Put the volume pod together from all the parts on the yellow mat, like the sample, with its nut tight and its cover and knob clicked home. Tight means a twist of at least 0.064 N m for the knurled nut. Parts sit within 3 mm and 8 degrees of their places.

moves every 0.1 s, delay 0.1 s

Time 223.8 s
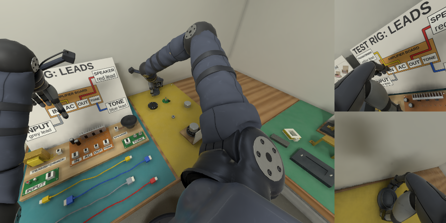C543 R477617426500600500531500595054t515513625i524582625m506583625r490540560l479539554e521526357 L402573336500600500578500438096t515512623i521394624m504394625r487393622l472396602e415576259

R505500500r500501498l500501498
R507501500500501500500
R509501501
R510500501t498518497r499501499l500501499
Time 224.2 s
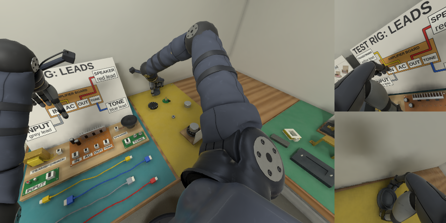C543 R478617426500600500531500595054t517513625i524582625m507582625r491541557l479540552e523526357 L402573336500600500578500438096t515512623i521394624m504394625r487393622l472396602e415576259

R511500501500500500500
R511501501
R512501501t499517498m500492499r500502499l500501500
R512500502
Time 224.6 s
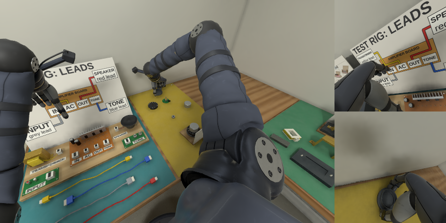C543 R482617426499600500532500595054t516513624i524581625m507582625r490541556l479541551e526525357 L402573336500600500578500438096t515512623i521394624m504394625r487393622l472396602e415576259

R513500502t499516498i500493499m499493499
R513499501
R513499501t499515498
R512499500m500493499
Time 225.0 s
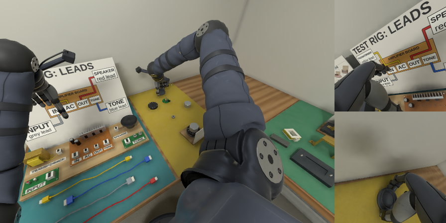C543 R487617427500600500532500595054t515512624i524581625m506582625r490543556l478542551e530525357 L402573336500600500578500438096t515512623i521394624m504394625r487393622l472396602e415576259

R511499499t500514498i499494500
R512499499
R513500500m500494499
R513500499
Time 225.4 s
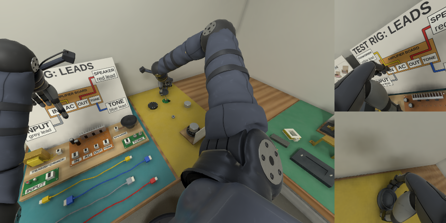C543 R493617427500600500532500595054t515513624i524581625m506582625r490543556l478542551e536525356 L402573336500600500578500438096t515512623i521394624m504394625r487393622l472396602e415576259

R513500498
R512501499
R511502499
R511502498
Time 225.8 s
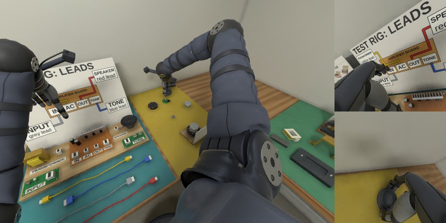C543 R497617426500600500532500595054t515513624i524581625m506582625r490543556l478542551e539525356 L402573336500600500578500438096t515512623i521394624m504394625r487393622l472396602e415576259

R511502498
R511502497
R510502497
R509502498
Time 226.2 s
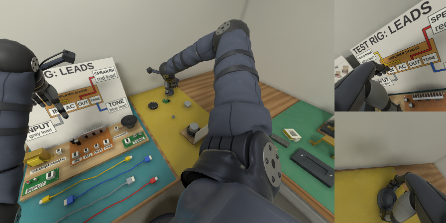C543 R501617426499600500532500595054t515513624i524581625m506582625r490543556l478542551e543525355 L402573336500600500578500438096t515512623i521394624m504394625r487393622l472396602e415576259

R508502499
R508502499
R507502499
hold
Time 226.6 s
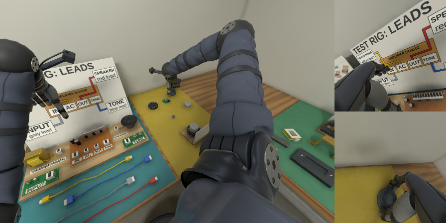C543 R504617425499600500531500595054t515513624i524581625m506582625r490543556l478542551e546525355 L402573336500600500578500438096t515512623i521394624m504394625r487393622l472396602e415576259

hold
R502502499
hold
R500500500500500500500
hold
Rt500515498i498492499m500493499
R501500500
R500500500
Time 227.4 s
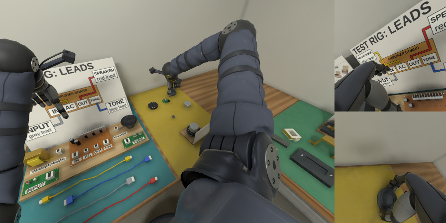C543 R504617425499600500531500595054t516513624i524581625m506582625r490543556l478542551e547525354 L402573336500600500578500438096t515512623i521394624m504394625r487393622l472396602e415576259

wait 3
Rt500511499i499495500m500495499
Rt500504500i500498500m500498500
Rt500499500i500501500m500501500
Rt500498500i500502500m500502500
Rt500497500i500503500m500503500
Rt500496500i500504500m500504500
Rt500493500i500506500m500508500r500498504l501498503
Rt500495500m500508500r500499504l500499503
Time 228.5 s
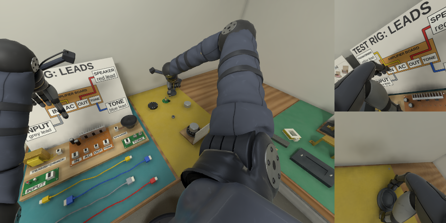C543 R504617425499600500531500595065t515507624i524587625m506587625r490542557l478542552e546525354 L402573336500600500578500438096t515512623i521394624m504394625r487393622l472396602e415576259

Rm500507500r500498507l500499504
Rl500499502
R500499500r500500504l501497504
R501497500500497500500r500500502l501498503
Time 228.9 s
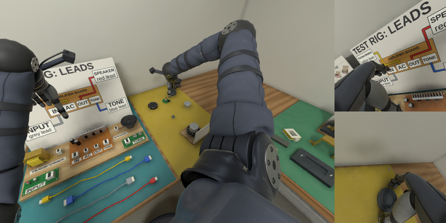C543 R504617425499600500531500595072t515504624i524589625m506593625r490540563l478540555e546525354 L402573336500600500578500438096t515512623i521394624m504394625r487393622l472396602e415576259

R502495500500494500500m500497500r500500502
R501492500500491500500m500496500l500500501
R500490500500490500500m500496500r500500501l500500501
R500489500500489500500r500500501
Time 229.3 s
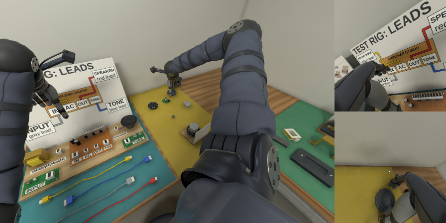C543 R505614425500600500522500598071t515504624i524589625m506591625r490541565l479538558e550525353 L402573336500600500578500438096t515512623i521394624m504394625r487393622l472396602e415576259

R500489499500487500500l500501501
R500488498499486500500
R499487498500486500500
R498486498500485500500
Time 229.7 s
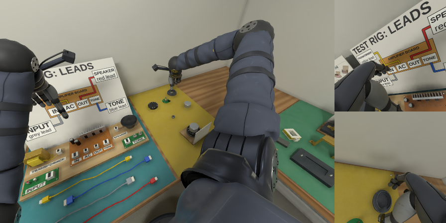C543 R504609425500600500503500600070t515504624i524589625m506590625r490541566l479539559e556525351 L402573336500600500578500438096t515512623i521394624m504394625r487393622l472396602e415576259

R498485497500484500500
R497485495500484500500
R496487492500483500500e514501493
R495490489500483500500
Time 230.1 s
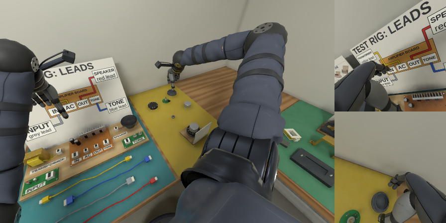C543 R503603423500600500479500598070t515504624i524589625m506590625r490541566l479539559e563525348 L402573336500600500578500438096t515512623i521394624m504394625r487393622l472396602e415576259

R495491488500483500500
R495493487500483500500
R494496485499483500500
R494498485499484500500
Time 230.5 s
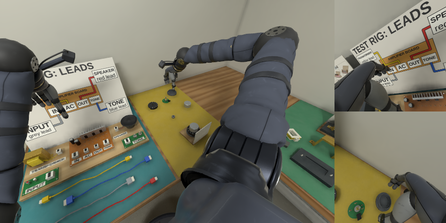C543 R501600418500600500455500589070t515504624i524589625m506590625r490541566l479539559e569527345 L402573336500600500578500438096t515512623i521394624m504394625r487393622l472396602e415576259

R494499486500484500500
R494501486500484500500
R494502486500485500500
R495502488500486500500
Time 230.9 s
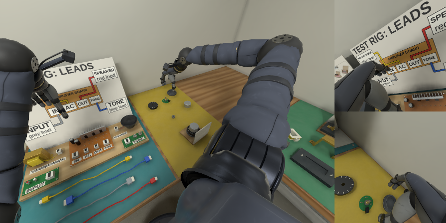C543 R498600411500600500433500574070t515504624i524589625m506590625r490541566l479539559e575532344 L402573336500600500578500438096t515512623i521394624m504394625r487393622l472396602e415576259

R495501489500487500500
R495502490499488500500
R494503491499489500500
R495504493500491500500
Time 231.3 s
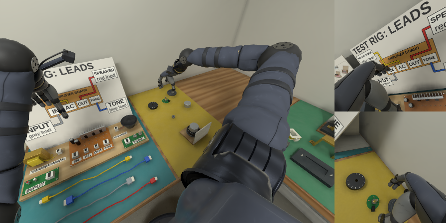C543 R496601407500600499421500561070t515504624i524589625m506590625r490541566l479539559e576537344 L402573336500600500578500438096t515512623i521394624m504394625r487393622l472396602e415576259

R496503495500493500500
R497501497500495500500
hold
hold
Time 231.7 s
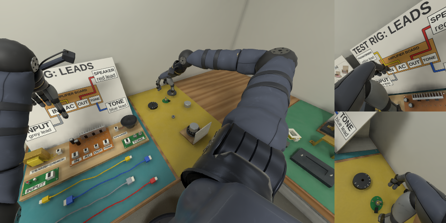C543 R495602405500600500416500555070t515504624i524589625m506590625r490541566l479539559e577539345 L402573336500600500578500438096t515512623i521394624m504394625r487393622l472396602e415576259

hold
Ri500501500m500499500
Rt500496501i498505501m499488498
Rt500491500i495511500m498469483
Rt500487499i494512499m499458461
Rt500488498i494510498m501469455
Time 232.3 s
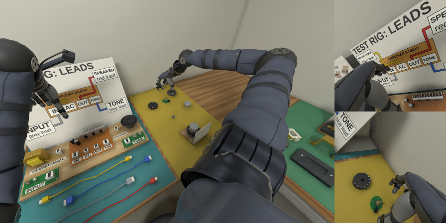C543 R495602406500600500416500555069t515498625i521598626m505566615r490541566l479539559e577540345 L402573336500600500578500438096t515512623i521394624m504394625r487393622l472396602e415576259

Ri496505498
Rm501497487
Rm500499496
hold
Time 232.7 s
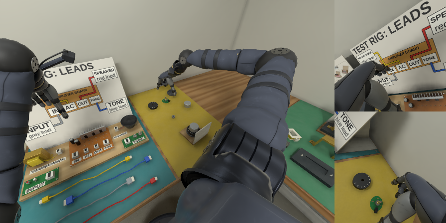C543 R495602406500600500416500555070t515488623i516602625m506544576r490541566l479539559e577540345 L402573336500600500578500438096t515512623i521394624m504394625r487393622l472396602e415576259

hold
Rm500500499
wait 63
R500502499t500512501i500494500
R500504498t500517501i500489500
R500506498t500515501
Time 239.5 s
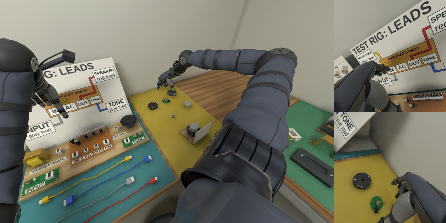C543 R495602405500600500416500555061t515494624i515598626m506543574r490541566l479539559e577540345 L402573336500600500578500438096t515512623i521394624m504394625r487393622l472396602e415576259

R500508498t500513500i500490499
R500510498t500514500i500488500
R501510499t500513500i500487500
R501509499t500511500i500487500
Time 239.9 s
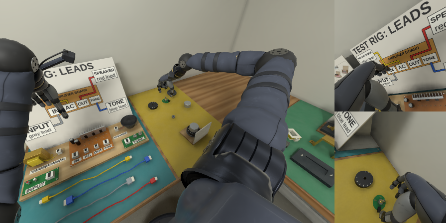C543 R495606405500600500416500555035t515512624i516582625m506543574r490541566l479539559e577540345 L402573336500600500578500438096t515512623i521394624m504394625r487393622l472396602e415576259

R501509500t500509500i500488500
R501509499t500508500i500489500
R500508499t500509500i500491500
R499507500t500508500i500495500e498499501
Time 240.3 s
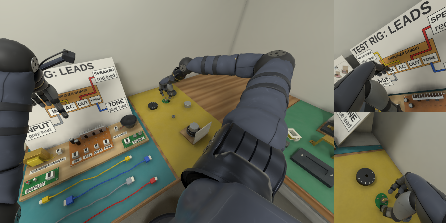C543 R495610404500600500416500555015t515525624i516566625m506543574r490541566l479539559e577542345 L402573336500600500578500438096t515512623i521394624m504394625r487393622l472396602e415576259

R500506500t500503500i500497500
R500503500
Rt500504499i500494499m500500499r500500499l500500499
Rt500502500i500499500m500500501r500499500l500500501
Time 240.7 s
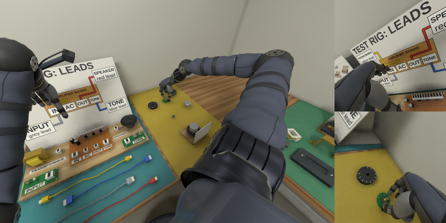C543 R495612405500600500416500555010t515528624i516564625m506543574r490541566l479539559e576541345 L402573336500600500578500438096t515512623i521394624m504394625r487393622l472396602e415576259

Rt500505499i500495499m500500499r500500499l501500500
R500500500t500502500i500498500m500500501r500500501l500500501
Rt500503500i500497500
R499500500t500502501i500498501
Rt499503501i500497501
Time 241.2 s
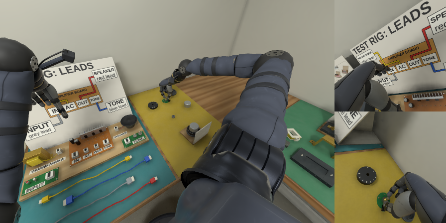C543 R495612405500600500416500555003t515533624i516559625m506543574r490540566l479539560e576541345 L402573336500600500578500438096t515512623i521394624m504394625r487393622l472396602e415576259

Rt499504500i500496500
Rt500506500i501494500
Rt500506500i501494500
Rt500502499i500497499
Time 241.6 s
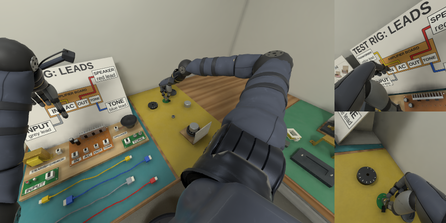C543 R495612405500600500416500555000t515537625i516556626m506543575r490540566l479539560e576542346 L402573336500600500578500438096t515512623i521394624m504394625r487393622l472396602e415576259

Rt501507497i501493497m500500499r500500499l500500499
Rt501512495i502488495m500500497r500500497l501500497
Rt502515494i503486494
Rt501510496i502491496m500500497r500500497
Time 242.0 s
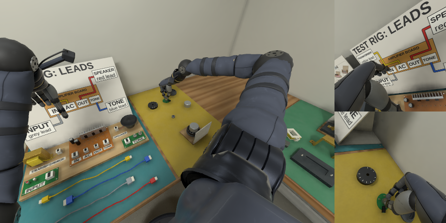C543 R495612405500600500416500555000t515541624i517551625m506543573r490540565l479539559e576542345 L402573336500600500578500438096t515512623i521394624m504394625r487393622l472396602e415576259

Rt501510497i501490496m500500497r500500497l500500497
Rt501510496m500500497r500500497
Rm500500497r500500497
Ri502489495m500500497r500500497l500501498
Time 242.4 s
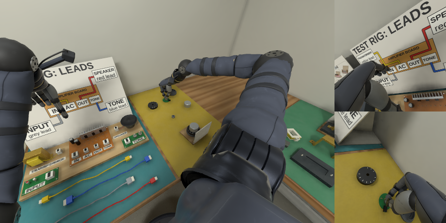C543 R495612405500600500416500555000t515542623i517550624m506543569r490540561l479539555e576542346 L402573336500600500578500438096t515512623i521394624m504394625r487393622l472396602e415576259

Rt501506498i501493497m500500497l500501498
Rt501502500i501497499m500500497r500501498l500501498
Rt501504499i501496499m500501498
Rt501506498i501495498m500501498l500501499
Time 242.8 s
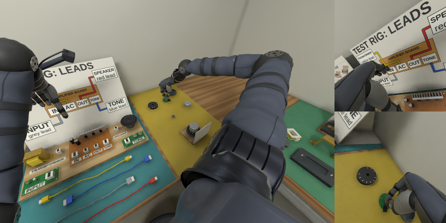C543 R495612405500600500416500555000t515541624i517551625m506544565r490541558l479540553e576542346 L402573336500600500578500438096t515512623i521394624m504394625r487393622l472396602e415576259

Rt501508497i501492497m500501498r499501499l500501499
hold
Rt501504499i500497499m500500502r500500501l500500501
Rt501496500i499505500m500499505r500500504l501499504
Rt501491501i499511501m500500507r500497505l501498507
Rt501491501m500500504r500499507
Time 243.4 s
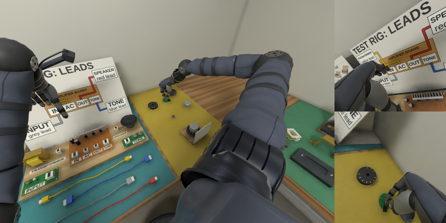C543 R495612405500600500416500555000t515538623i516555625m506544568r490541561l479540556e576542346 L402573336500600500578500438096t515512623i521394624m504394625r487393622l472396602e415576259

Rt500494501i499507501m500500502l500499504
Rm500500502
hold
R500500500m500500502
R501501501m500500502
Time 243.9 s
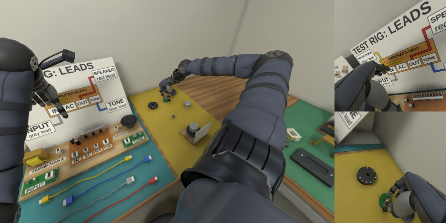C543 R495612405500600500416500555005t515532624i516561626m506544571r490540566l479539560e576542346 L402573336500600500578500438096t515512623i521394624m504394625r487393622l472396602e415576259

R501502503
R500503504
R500504504500501500500m500499501
R500504503
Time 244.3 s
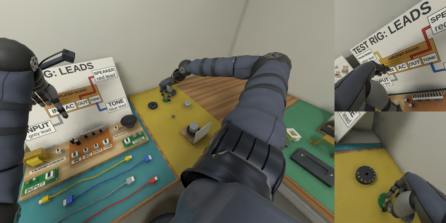C543 R495612406500600500416500555006t515532624i515561626m506544573r490540566l479539560e576544346 L402573336500600500578500438096t515512623i521394624m504394625r487393622l472396602e415576259

R500503501
hold
hold
hold
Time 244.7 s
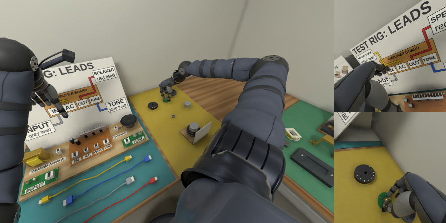C543 R495614407500600500417500555005t515532624i515561626m506543574r490540566l479539560e576545346 L402573336500600500578500438096t515512623i521394624m504394625r487393622l472396602e415576259

R500499500
R501499501
hold
R501499500
hold
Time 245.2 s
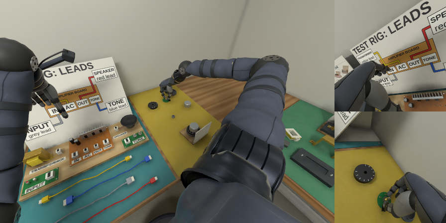C543 R496614407500600500417500555005t515532624i515561626m506543574r490540566l479539560e576545346 L402573336500600500578500438096t515512623i521394624m504394625r487393622l472396602e415576259

hold
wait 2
R500499499
hold
hold
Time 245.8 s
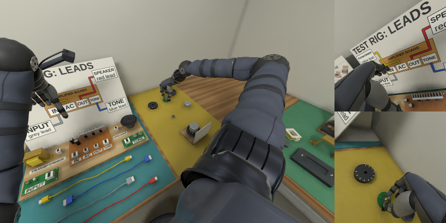C543 R496613407500600500417500555005t515532624i515561626m506543574r490540566l479539560e576545346 L402573336500600500578500438096t515512623i521394624m504394625r487393622l472396602e415576259

hold
Rt500505500i501494500
hold
R500499500t500505500i501494500
Rt500505500i501494500
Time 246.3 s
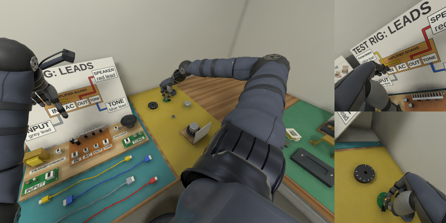C543 R496613407500600500417500555000t515536625i516557626m506543574r490540566l479539560e576544346 L402573336500600500578500438096t515512623i521394624m504394625r487393622l472396602e415576259

Rt500501499i500497499
Rt501505498i501493497m500500499r500500499l500500499
Rt501506497m500500497r500500497l500500497
Rt501508498
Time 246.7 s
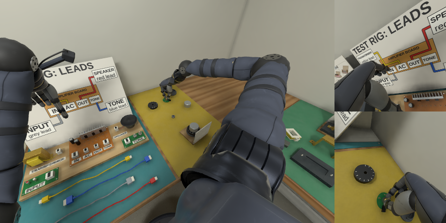C543 R496613407500600500417500555000t515536624i517554625m506543574r490540565l479539559e576544346 L402573336500600500578500438096t515512623i521394624m504394625r487393622l472396602e415576259

Rm500500497r500500497
Rm500500497r500500497l501501498
Rt500506498m500500497l501501498
hold
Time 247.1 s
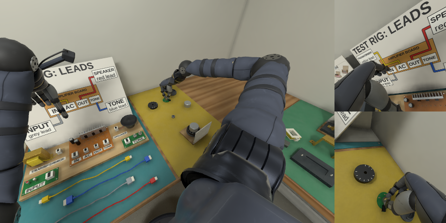C543 R496613407500600500417500555000t515537624i517555625m506543569r490540561l479540556e576544346 L402573336500600500578500438096t515512623i521394624m504394625r487393622l472396602e415576259

Ri501493498m500500497r500501498l500501498
R500499500500501500500
R499496500500503500500
R499493500501505500500
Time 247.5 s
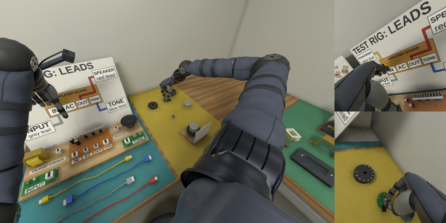C543 R496613407500600499417500556000t515537624i517555626m506544566r490541559l479541554e576544346 L402573336500600500578500438096t515512623i521394624m504394625r487393622l472396602e415576259

R500491500501506500500
R500490500500507500500
R500490501500508500500
R501490503500508500500
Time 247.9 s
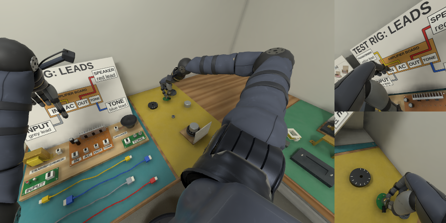C543 R495609407500600500424500565000t515537624i517554625m506544566r490541559l479541554e575539345 L402573336500600500578500438096t515512623i521394624m504394625r487393622l472396602e415576259

R502490506500509500500t502506498i500495498m500501500r500501500
R504491508500510500500
R506494510500510500500
R506496512500510500500
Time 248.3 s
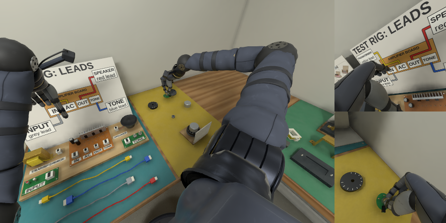C543 R497605410500600500433500574000t515538624i516554625m506544566r490542559l479541553e575536345 L402573336500600500578500438096t515512623i521394624m504394625r487393622l472396602e415576259

R506497512500511500500
R506498512500511500500
R506498512500511500500
R506498511500511499500
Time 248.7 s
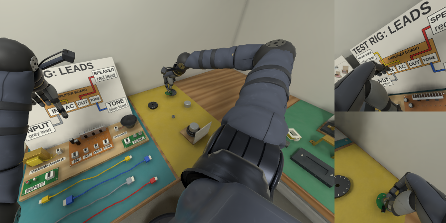C543 R500604416500600500447500585000t515538624i516554625m506544566r490542559l479541553e573535346 L402573336500600500578500438096t515512623i521394624m504394625r487393622l472396602e415576259

R505500511501510499500
R505501511501510500500
R505502511500510500500
R505503510500509500500
